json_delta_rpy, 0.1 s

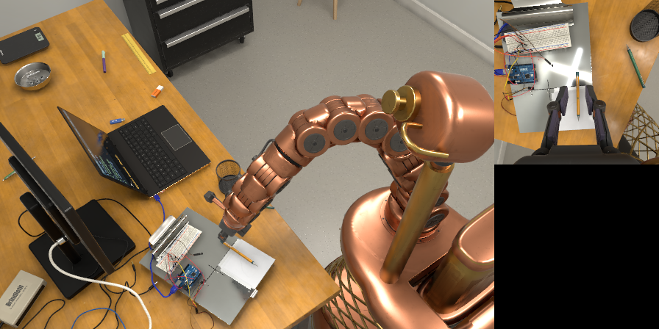R 307 482 131, 30 12 -95, 33 -94 -1, 30. Camera -317 737 1356, 52 -29 -80, -55 -83 -6

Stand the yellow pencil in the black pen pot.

{"arm": {"position": {"x": 0.2, "y": 0.4, "z": -3.9}, "rotation": {"roll": -0.3, "pitch": -0.1, "yaw": -0.1}}}
